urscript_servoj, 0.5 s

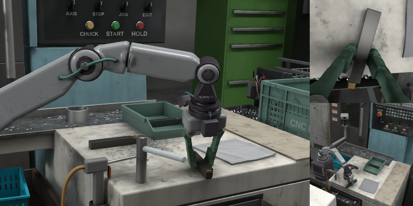R joints 29 54 43 13 82 -107, 506 -226 822, 12 19 -98, 97 -24 7, 19. Camera -39 -1016 1169, 46 86 -22, 89 -46 3
servoj([0.5068, 0.9450, 0.7585, 0.2259, 1.4327, -1.8707])
rq_move(206)

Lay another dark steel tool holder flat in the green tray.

servoj([0.4759, 0.8858, 0.6423, 0.2192, 1.5750, -1.6947])
rq_move(255)
